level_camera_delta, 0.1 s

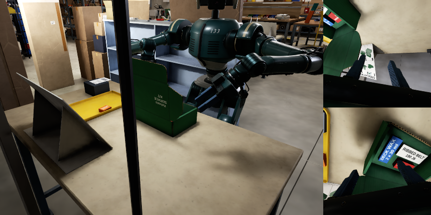R -75 388 1027, -3 96 -26, 100 1 -10, 92. L 133 320 695, -77 64 0, 4 4 -100, 55. Base. Camera 527, 0 43 90, 100 1 0

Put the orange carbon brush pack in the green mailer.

R454501546507472500495 L500500500500500500500 B500500500
